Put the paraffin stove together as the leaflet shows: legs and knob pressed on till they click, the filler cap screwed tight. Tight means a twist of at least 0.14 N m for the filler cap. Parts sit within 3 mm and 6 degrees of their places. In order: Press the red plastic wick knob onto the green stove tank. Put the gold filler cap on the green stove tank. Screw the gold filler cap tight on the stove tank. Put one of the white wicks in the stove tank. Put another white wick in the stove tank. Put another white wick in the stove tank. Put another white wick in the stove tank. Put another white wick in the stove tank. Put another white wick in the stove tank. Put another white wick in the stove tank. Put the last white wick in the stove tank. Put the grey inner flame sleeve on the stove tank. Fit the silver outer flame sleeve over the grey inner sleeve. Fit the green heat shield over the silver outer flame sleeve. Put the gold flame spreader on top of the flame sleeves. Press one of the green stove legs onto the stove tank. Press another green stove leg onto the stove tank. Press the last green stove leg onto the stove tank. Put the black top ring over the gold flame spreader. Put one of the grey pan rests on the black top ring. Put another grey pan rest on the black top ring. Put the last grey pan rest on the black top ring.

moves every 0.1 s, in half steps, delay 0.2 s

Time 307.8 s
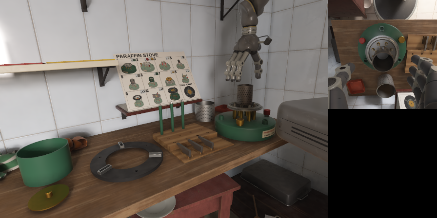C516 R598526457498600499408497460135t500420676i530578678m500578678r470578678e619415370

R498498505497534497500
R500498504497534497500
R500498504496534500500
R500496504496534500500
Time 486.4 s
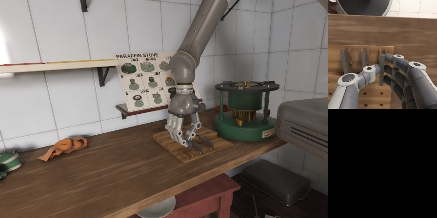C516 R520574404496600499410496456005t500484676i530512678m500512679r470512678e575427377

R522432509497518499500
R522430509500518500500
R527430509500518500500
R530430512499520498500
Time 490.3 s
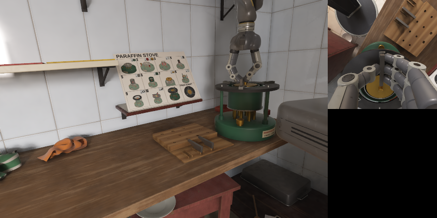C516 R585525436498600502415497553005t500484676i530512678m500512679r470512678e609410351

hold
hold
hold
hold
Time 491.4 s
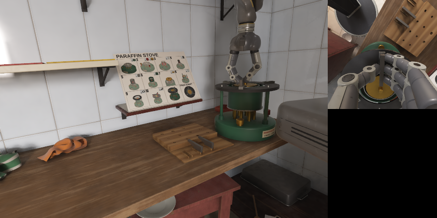C516 R585526436498600502415497553005t500484676i530512679m500512679r470512678e609410351

R500502500
hold
R502502499
hold
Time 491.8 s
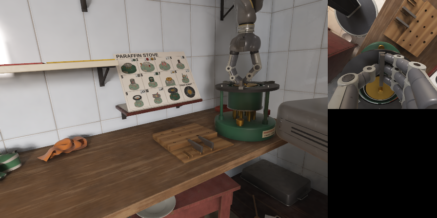C516 R585527436498600502415497553005t500484676i530512679m500512679r470512678e609410351

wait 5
R500500500
R500502500
hold
R500502500
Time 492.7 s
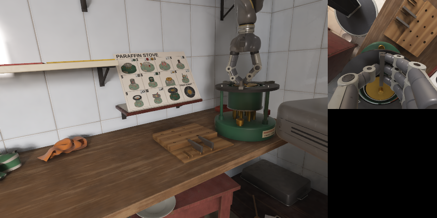C516 R585527436498600502415497553005t500484676i530512679m500512679r470512678e609410352

R500502500
R500504500
hold
R500502500
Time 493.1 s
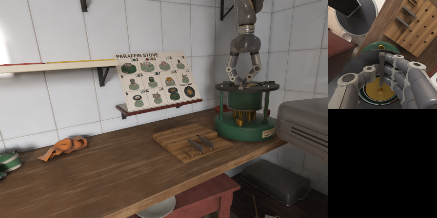C516 R585527436498600502415497553005t500484676i530512679m500512679r470512678e609410352

R500502500
hold
hold
Rt500510496i500494498m500492497r500494498
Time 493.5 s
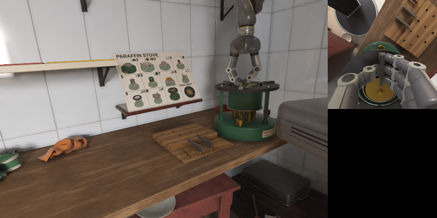C516 R585528436498600502415497553005t500484676i530512679m500512679r470512678e609410352

Rt500503499i500498499m500497499r500498499
Rt500499500i500501500m500501500r500501500
Rt500498500i500502500m500502500r500502500
Rt500497500i500504500m500504500r500503500
Rt500496500i500504500m500504500r500504500
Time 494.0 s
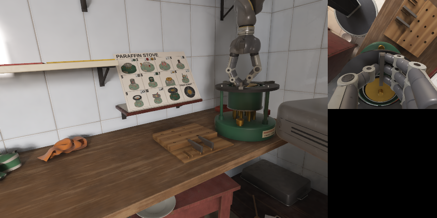C516 R585528436498600502415497553006t500483676i530513679m500512679r470513678e609410352

Rt500493499i500508499m500509499r500507500
Rt500495499m500507499
Rt500497500m500505499
Ri500502500
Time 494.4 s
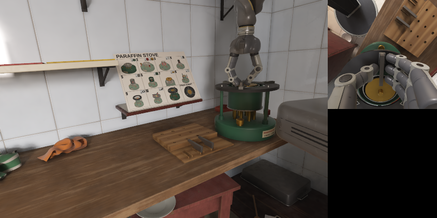C516 R585528436498600502415497553020t500477676i530520678m500520678r470520678e609410352

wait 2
R500496500
R500490500m500499500
R500480500
R499474498
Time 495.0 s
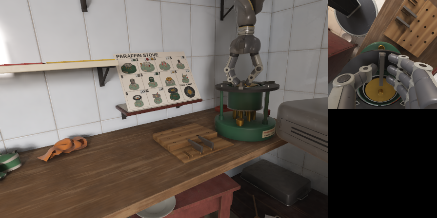C516 R585528436498600502415497553023t500476676i530522678m500522678r470521678e609410352

R499470498
R502470499
R502478499
R502488499
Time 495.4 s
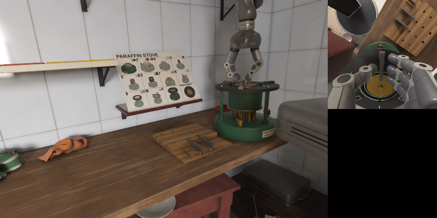C516 R585522436498600502415497553022t500476676i530522678m500521678r470521678e610409349

R500494500
hold
hold
hold
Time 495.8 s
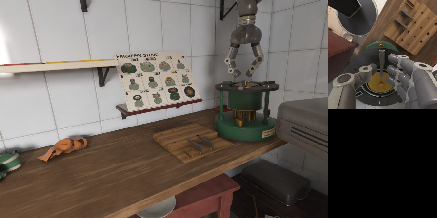C516 R585519436498600502415497553022t500476676i530522678m500521678r470521678e610409348

R493500498500498500500
R485502493500494500500t500499500i500502500m500502500r500502500
R469504486500488500500
R456504478500484500500m500502500r500502500
R443504474500480500500t500499500
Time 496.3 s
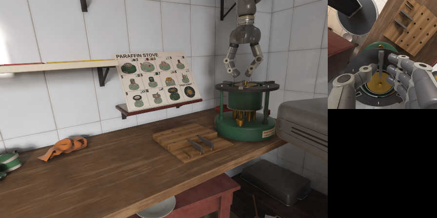C516 R583520434498600502413497550023t500475676i530522678m500522678r470522678e610409348

R434504471500476500500
R429504469498474501500
R425504466499474503500
R425508466501472502500
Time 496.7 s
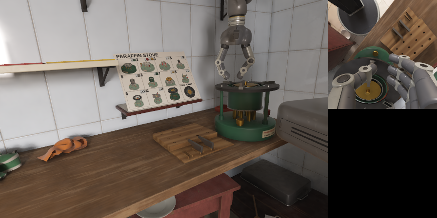C516 R569520429498600502406497535025t500475676i530524678m500523678r470523678e608409347

R429512464501470502500
R432522467499470503500
R440534471498472501500
R451550478500472500500
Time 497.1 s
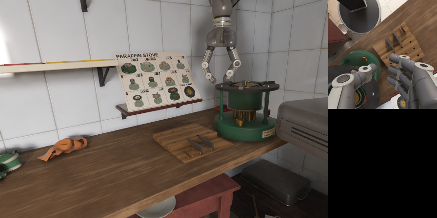C516 R553523421497600501401497514026t500474676i530524678m500523678r470523678e605410349

R458562479501468502500
R464566483501470502500
R467568485501472502500
R469568486501472502500
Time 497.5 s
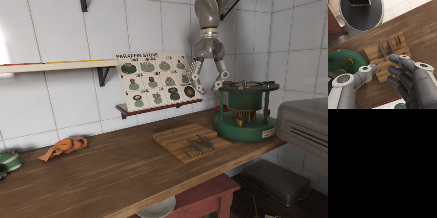C516 R543535416497600500401497490026t500474676i530524678m500523678r470523678e599412356

R474568486501474502500
R478568487501476502500
R481566488501478502500
R483560489500482500500e466520530
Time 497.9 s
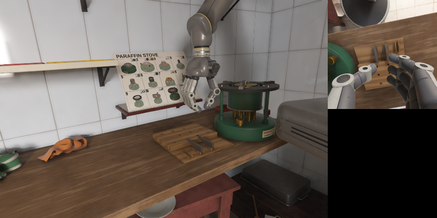C516 R536550413497600499405497470026t500474676i530524678m500523678r470523678e592416366

R486554492500486500500
R489550493501490502500
R492546496501492502500
R495538498501494502500
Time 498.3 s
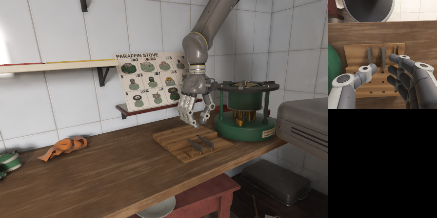C516 R533562411497600498409497459026t500474676i530524678m500523678r470523678e587420371

R497532497500494500500
R497522499
R498514501
R500506500501498502500
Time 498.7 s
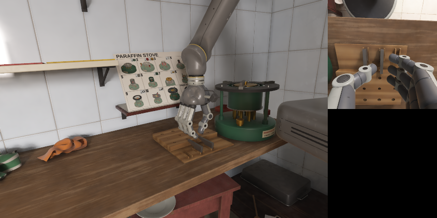C516 R531571410497600498411496454026t500474676i530524678m500523678r470523678e582424377

hold
hold
hold
hold
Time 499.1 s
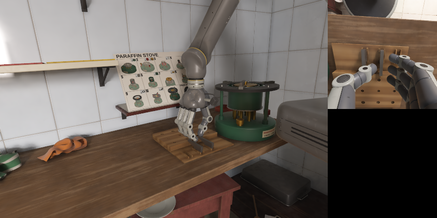C516 R531573410496600498412496453026t500474676i530524678m500523678r470523678e582424377

R500502500
R500506500
R500510500
R500512500
R499510498
R499510498
